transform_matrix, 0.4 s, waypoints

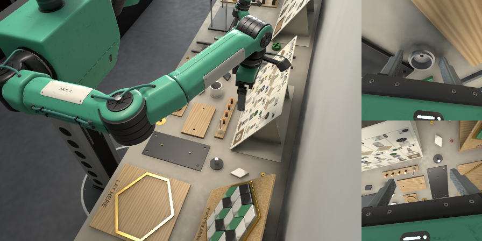R 657 44 330, 0 0 -100, 0 -100 0, 110. L 415 808 24, -18 -11 -98, 52 -85 0, 72. Base. Camera 780 -588 975, -32 56 -77, 91 40 -10
right matrix: 1.000 -0.001 -0.001 0.657 -0.001 -1.000 -0.002 0.044 -0.001 0.002 -1.000 0.330; gripper: 0.110
left matrix: 0.832 0.525 -0.180 0.415 0.513 -0.851 -0.108 0.808 -0.210 -0.003 -0.978 0.024; gripper: 0.072
base: 0.000 0.000 0.000

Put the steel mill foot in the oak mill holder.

right matrix: 1.000 -0.001 -0.001 0.657 -0.001 -1.000 -0.001 0.044 -0.001 0.001 -1.000 0.329
left matrix: 0.837 0.516 -0.180 0.415 0.506 -0.856 -0.104 0.809 -0.208 -0.004 -0.978 0.024; gripper: 0.021
